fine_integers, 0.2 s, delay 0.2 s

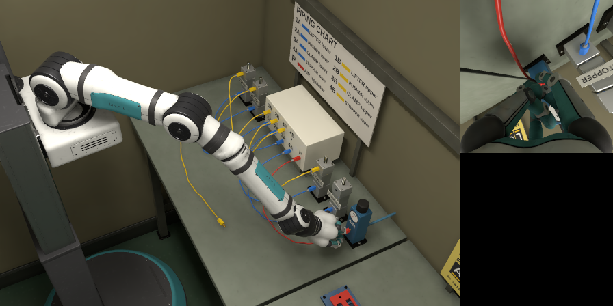R 658 -502 65, 70 -5 -71, 71 -5 70, 24, tips 0 32 90, 10 -4 147, -3 -11 124, 9 -14 107, -9 -3 147. Base. Camera -77 -1137 1398, 34 60 -73, 87 -49 0
65824,-50244,6457,18102,16982,6988,2411,0,3233,8976,963,-362,14744,-290,-1120,12402,855,-1383,10666,-867,-319,14679,0,0,0

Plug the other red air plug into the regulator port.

67517,-50307,6719,18093,16985,6989,3018,0,2822,9955,537,74,14582,-1168,-1606,11085,1236,-1616,9397,-707,52,14632,-19,3,-8
